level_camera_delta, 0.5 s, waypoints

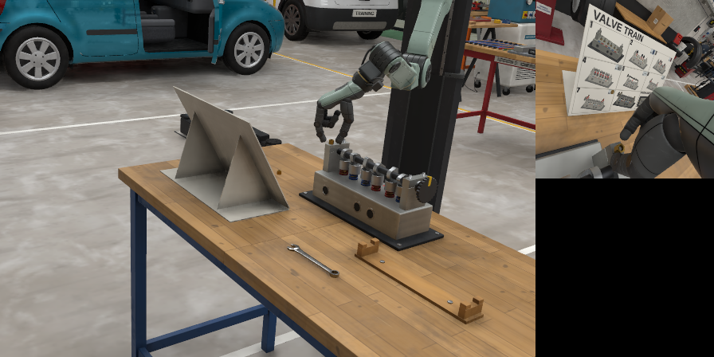R 213 503 1714, 1 100 1, -98 1 19, 12, tips 20 34 148, 21 78 150, 8 52 89, -13 48 79. Base. Camera 1549, 2 35 94, 100 -7 0

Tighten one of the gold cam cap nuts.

R500500499499415500501t500500500i500499500m500500500r500500500 B500500500
